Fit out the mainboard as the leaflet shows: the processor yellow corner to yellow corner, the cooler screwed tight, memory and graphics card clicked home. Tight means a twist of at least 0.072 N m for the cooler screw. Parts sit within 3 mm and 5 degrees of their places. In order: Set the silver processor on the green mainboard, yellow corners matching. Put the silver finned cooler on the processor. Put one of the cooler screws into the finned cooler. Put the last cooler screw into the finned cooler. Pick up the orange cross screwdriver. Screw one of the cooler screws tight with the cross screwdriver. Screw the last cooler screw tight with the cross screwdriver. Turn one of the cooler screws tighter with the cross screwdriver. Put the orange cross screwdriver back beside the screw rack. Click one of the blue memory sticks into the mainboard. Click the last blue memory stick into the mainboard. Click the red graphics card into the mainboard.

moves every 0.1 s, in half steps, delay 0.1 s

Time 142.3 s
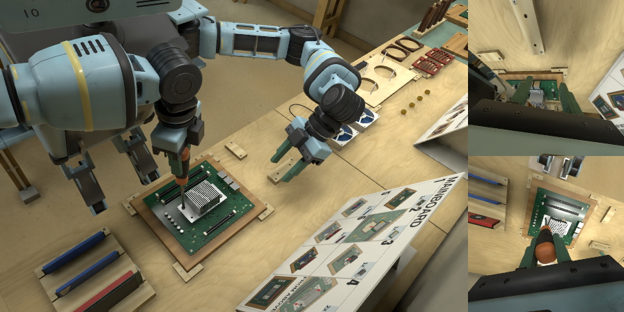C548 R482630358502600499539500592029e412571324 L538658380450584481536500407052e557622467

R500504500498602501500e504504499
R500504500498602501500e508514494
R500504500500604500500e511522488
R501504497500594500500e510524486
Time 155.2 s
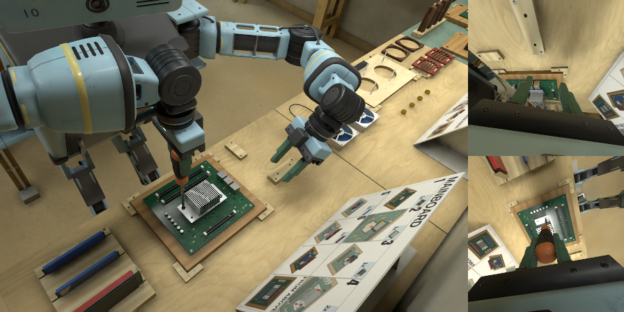C548 R482630358502600501450500586029e411570324 L538658380450584481536500407052e557622467

R500506500500602500500e504502499
R500506500500602500500e507508496
R500506500500602500500e511524488
R502506499500602500500e513524487
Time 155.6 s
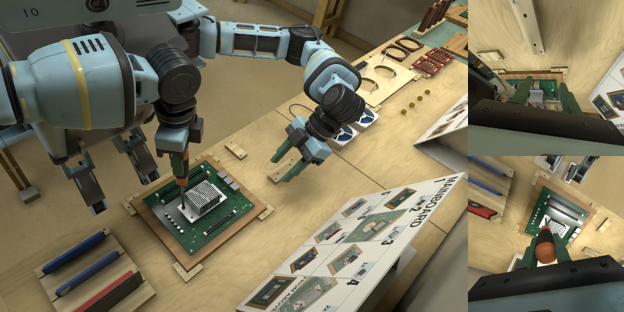C548 R482630358503600499522500597029e412570324 L538658380450584481536500407052e557622467

R501506497500604500500e508510497
R501504497500606500500e506502501
R500506500500608500500e506504501
R500506500500606500500e505500504
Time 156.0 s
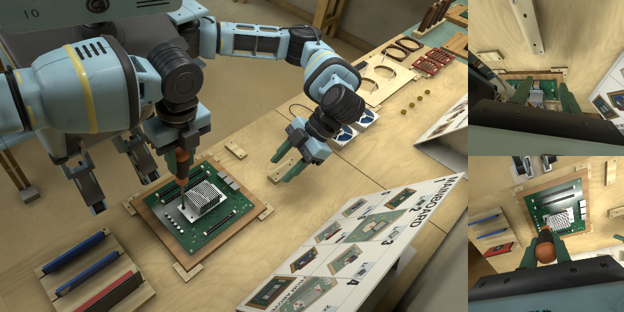C548 R482630358501600498583500555029e413572323 L538658380450584481536500407052e557622467

R500506500500592500500e504504499
R500506500500570500500e508516490
R502506499500542500500
hold
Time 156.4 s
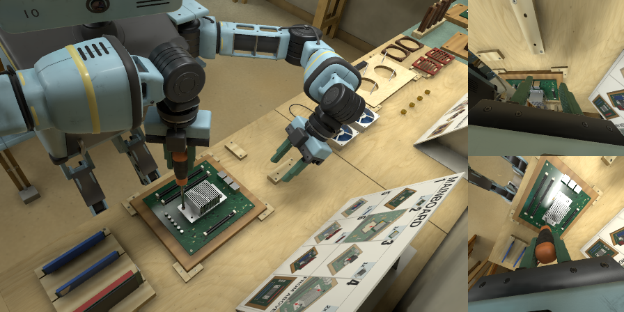C548 R482630358500600497600500493029e414573322 L538658380450584481536500407052e557622467

R500506500500504500500
R500506500
hold
R500502500e503512493
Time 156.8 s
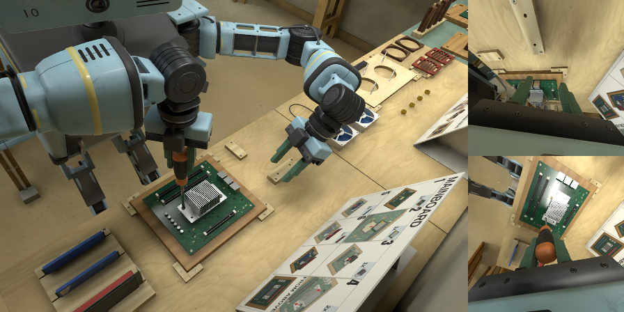C548 R482630358499600497599500485029e414574322 L538658380450584481536500407052e557622467

R500496500
R500490500e504512492
R500486500500498500500
R500492500500484500500
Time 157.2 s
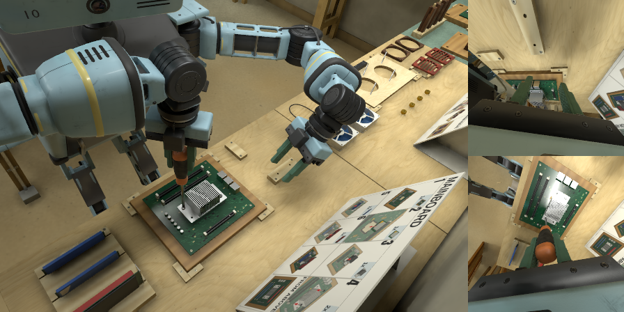C548 R482629358499600498599500485029e415576321 L539658380450584481536500407052e557622467

R503498501500462500500
R502500499500436500500
R500500500500412500500
R497500499500398500500
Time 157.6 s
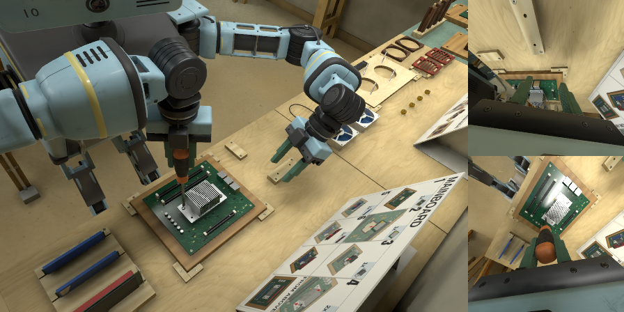C548 R482629358500600498599500512029e416578320 L539658380450584481536500407052e557622467

R500500500500394500500e506526487
R500500500500394500500
R500500500500396500500e503522491
R499500498500396500500
